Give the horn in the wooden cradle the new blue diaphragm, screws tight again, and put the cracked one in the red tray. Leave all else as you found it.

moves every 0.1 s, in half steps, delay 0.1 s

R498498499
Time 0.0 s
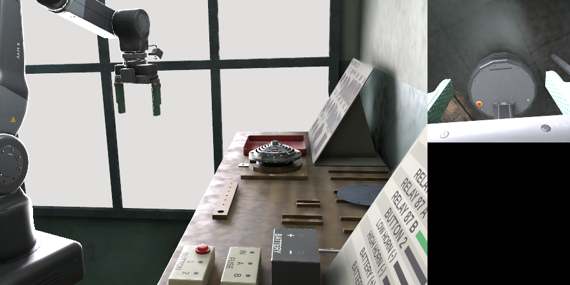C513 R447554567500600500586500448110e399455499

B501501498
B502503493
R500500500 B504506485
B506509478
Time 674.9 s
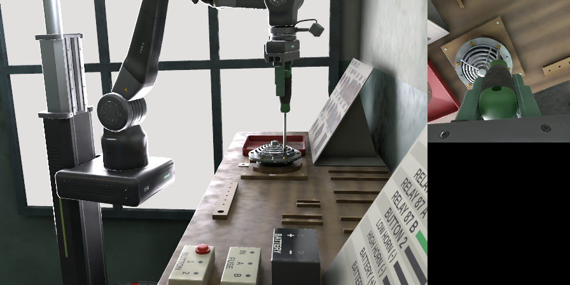C513 R541542545500600500470500405031e468462598

R497498498498392499500
R499498497499394502500
R499500497499394502500
R501500498500392500500
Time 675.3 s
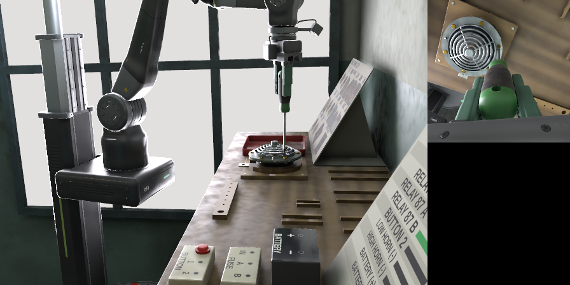C513 R541542544500600500549500413031e469462598

R501498498501392498500
R503496499500392500500
R503496499498392499500
R503498499498392499500
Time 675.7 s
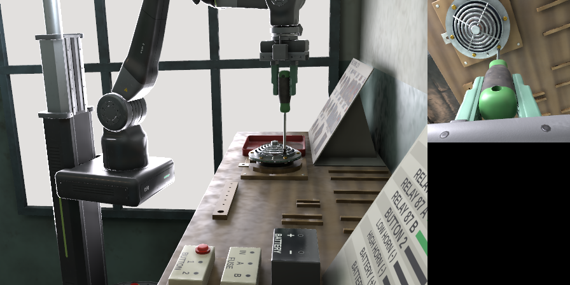C513 R542542544500600500598500478031e469463598

R502498501500394500500
R502498504500394500500
R502498504500392500500
R501498503500400500500
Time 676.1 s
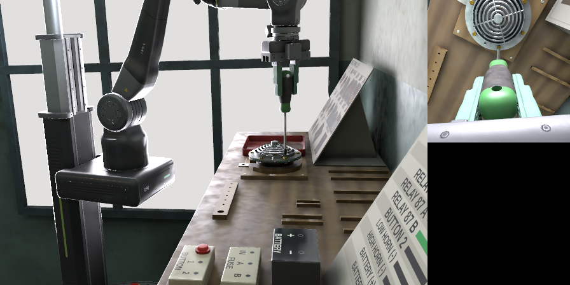C513 R542542544500600500582500557031e470463598

R499506502500438500500
R499512502500486500500
R497510501500542500500
R496504499501586498500
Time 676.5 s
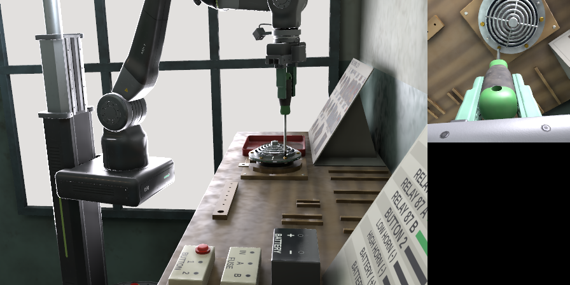C513 R543543544500600500574500567031e470463597

R494504498501606498500
R494504501500610500500
R494506501500610500500
R496506502500608500500
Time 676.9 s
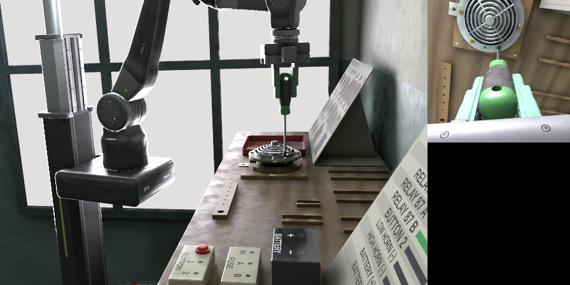C513 R542543544501600500600500492031e469463597

R496506502500608500500
R496506502500602500500
R496506502500564500500
R497506501500524500500
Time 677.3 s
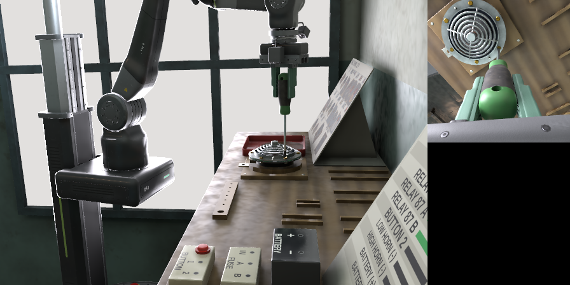C513 R541543544501600500573500432031e469463598

hold
hold
R498506503499546502500
R497506505499592502500
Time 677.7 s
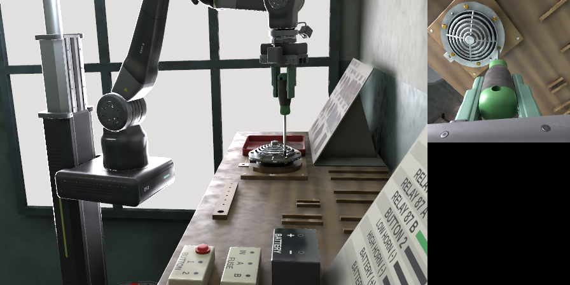C513 R541543544501600500561500421031e469463598

R497506505500608500500
R497506505500610500500
R498504506500610500500
R499506504500608500500
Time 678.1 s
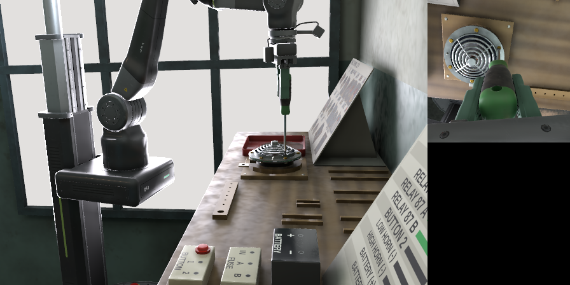C513 R541543545501600500483500401031e468462598

R499506504502608501500
R501506503502610501500
R501506503502610501500
R501506503502610501500
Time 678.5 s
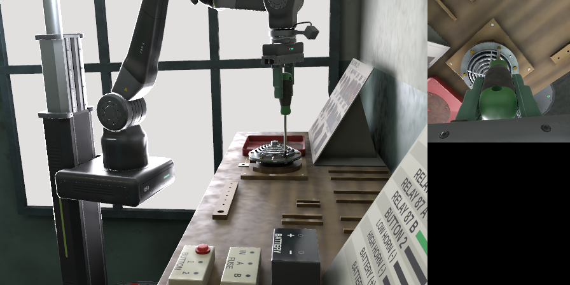C513 R542543546501600500416500445031e468462599

R501506503502610501500
R501506503502610501500
R502506501502610501500
R502506501502610501500
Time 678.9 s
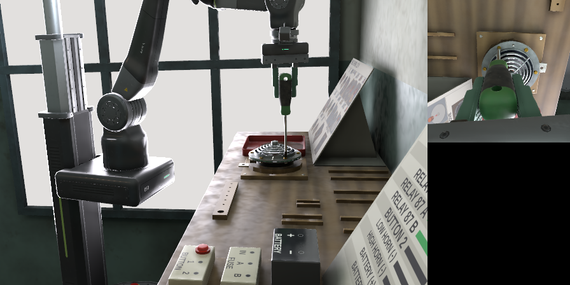C513 R543543546500600500403501525031e469463598

R500506500502608501500
R500506500502608501500
R498506499502610501500
R498506499502610501500
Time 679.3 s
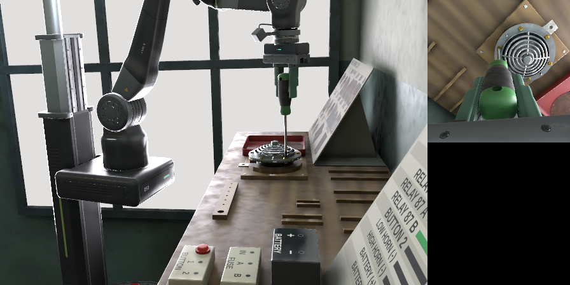C513 R543543545500600499452501588031e470463598

R499506497502610501500
R499506497502602501500
R498504499501564498500
hold
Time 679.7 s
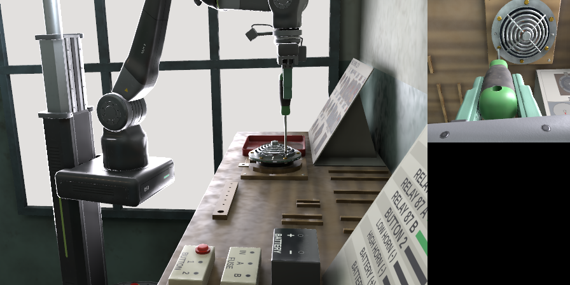C513 R543543544500600500518500598031e470463598

hold
R499504502500502500500
hold
hold
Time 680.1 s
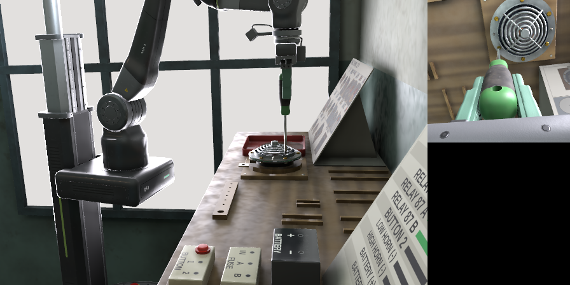C513 R543543544500600500520500598031e470463598

R497496501
R497488501501492498500
R498486503500454500500
R497490505500414500500
R498494506500396500500
